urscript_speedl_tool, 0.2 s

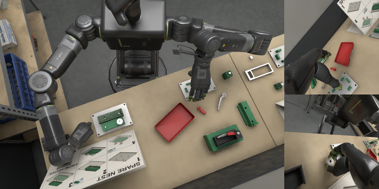R -284 982 44, 0 100 0, 43 0 90, 22, tips 15 28 124, 24 64 126, 6 64 125, -10 43 55, -22 42 51. L 212 805 231, 0 100 0, -1 0 100, 96, tips 15 12 123, 21 -106 124, 4 -106 125, -13 -107 122, -28 -104 102. Base. Camera 1009, 0 97 23, 100 0 0

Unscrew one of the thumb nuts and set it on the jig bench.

speedl(in_tool([-0.001, 0.000, 0.009, 0.00, 0.00, 0.00]), a=5) # right
rq_move(238) # right
set_thumb([0.000, 0.000, 0.000]) # right
set_index([0.000, 0.000, 0.000]) # right
set_middle([0.000, 0.000, 0.000]) # right
set_ring([0.000, 0.000, 0.000]) # right
set_little([0.000, 0.000, 0.000]) # right
speedl(in_tool([0.000, 0.000, 0.000, 0.00, 0.00, 0.00]), a=5) # left
rq_move(0) # left
set_thumb([0.000, 0.000, 0.000]) # left
set_index([0.000, 0.000, 0.000]) # left
set_middle([0.000, 0.000, 0.000]) # left
set_ring([0.000, 0.000, 0.000]) # left
set_little([0.000, 0.000, 0.000]) # left
set_base([0.000, 0.000, 0.00])
